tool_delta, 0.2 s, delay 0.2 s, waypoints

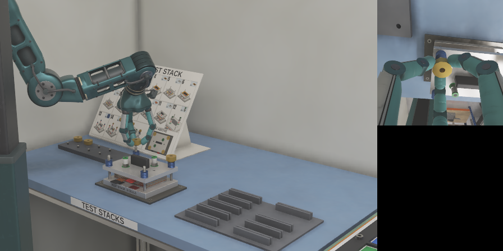R -154 534 1715, 1 100 1, 43 0 -90, 22, tips 0 -17 152, 18 11 152, -17 10 152. Base. Camera 641, 0 27 96, 100 0 0

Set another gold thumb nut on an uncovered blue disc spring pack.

R499499509500500500486t500514493i480488489m519489489 B500500500
